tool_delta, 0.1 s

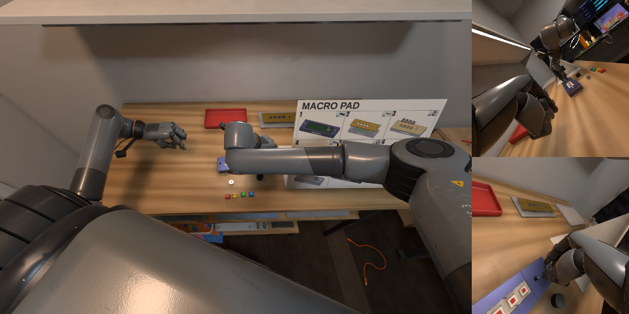R 85 554 377, 0 100 0, 84 0 54, 9, tips 16 33 124, 25 59 126, 6 58 125, -13 40 67. L -195 531 406, 53 85 6, -84 53 -10, 0, tips 23 -44 81, 23 -47 124, 6 -44 75, -13 -41 67. Head 22 56. Camera 597, 0 83 56, 100 0 0

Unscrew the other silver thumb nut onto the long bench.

R499500500500500491491t501502499i500497498m500497500r500500500 L500500500t500500500i500500500m500500501r500500500
